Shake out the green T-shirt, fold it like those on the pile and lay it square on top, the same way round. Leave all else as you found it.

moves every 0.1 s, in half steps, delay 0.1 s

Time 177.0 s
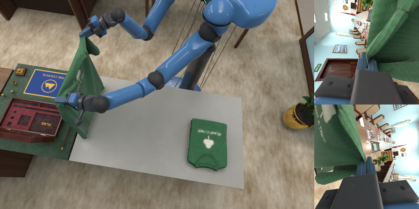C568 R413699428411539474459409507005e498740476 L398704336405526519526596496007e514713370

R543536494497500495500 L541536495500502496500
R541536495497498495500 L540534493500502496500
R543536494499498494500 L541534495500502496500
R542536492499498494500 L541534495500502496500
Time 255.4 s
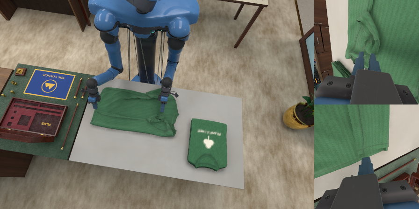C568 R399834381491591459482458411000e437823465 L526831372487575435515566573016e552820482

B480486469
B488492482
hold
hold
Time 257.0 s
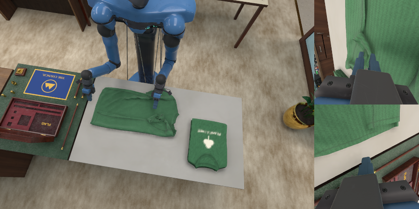C568 R389834394489590459477457413000e433823475 L516830377484574435520567572016e549819485

R500502500e506482510 L500502500e503478510
Re507478512 Le504474511
Re508474514 Le504470511
Re508474514 Le504470511
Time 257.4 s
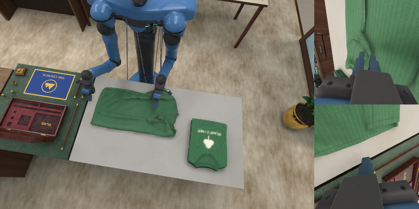C568 R389834394489590459477457413000e434818477 L516830377484575435520567572016e550813487

Re508470514 Le504466511
Re508466514 Le504462511
Re511464515 Le504460511
Re511462515 Le504458511
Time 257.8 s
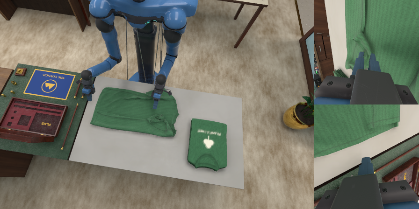C568 R389834394489590459477457413000e436811480 L516830377484575435520567572016e550805489

Re508460514 Le503456510
Re508458514 Le502456508
Re507458512 L501502502e502456508
Re506458510 Le501458506
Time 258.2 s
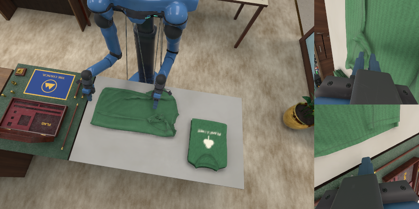C568 R389834394489590459477457413000e438801483 L516831377484575435520567572016e551795491

Re505460509 L500500500e502458503
Re505460509 Le501460502
Re504460507 Le501460502
Re504460507 Le500460500
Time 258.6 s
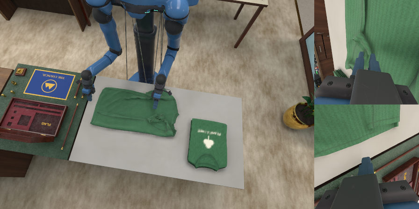C568 R389834394489590459477457413000e439792484 L516831377484574435520567572016e551786491

Re503460505 Le500460500
Re502460503 Le499460498
Re502460503 Le499460498
Re501460502 L500498500e498462497
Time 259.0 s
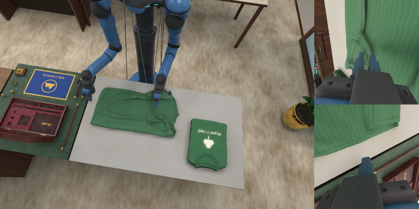C568 R389834394489590459477457413000e439783485 L516831377484575435520567572016e551778491

Re500460500 Le498462497
Re500460500 Le499462494
Re499460498 Le499462494
Re499466498 Le499468494
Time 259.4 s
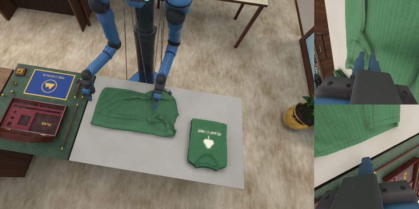C568 R389834394489590459476457413000e439774485 L516831377484574435520567572016e550769489

Re499474498 L501498502e498476497
R500498500e499480498 Le498482497
Re500484500 L500498500e498486497
Le498488497
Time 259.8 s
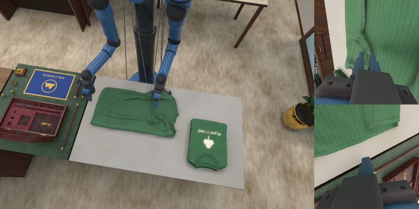C568 R389834394489590459477457413000e439770484 L516831378484575435520567572016e550765488

R501498502
hold
hold
hold
hold
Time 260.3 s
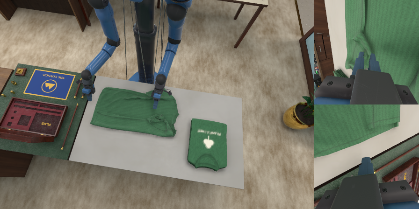C568 R389834394489590459477457413000e439769484 L516830377484574435520567572016e550764488

R507498508500500500526 L506498515500500500510
R514498517 L512498533
R524498530 L518498552
R532500540 L524500567
